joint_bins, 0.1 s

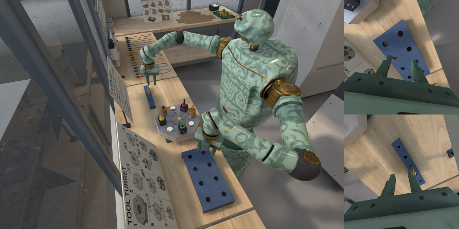R joints 106 49 -95 87 128 -108 3, 557 -302 956, 0 1 -100, 94 -35 0, 33. L joints 97 64 -82 121 130 -116 -39, 431 286 960, 1 0 -100, -71 70 -1, 52. Torso joints 270. Base. Camera 674 628 1621, -18 -66 -73, -96 29 -3

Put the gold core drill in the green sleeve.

124 127 130 118 125 130 118 77 128 128 128 128 128 128 128 120 128 128 128 128
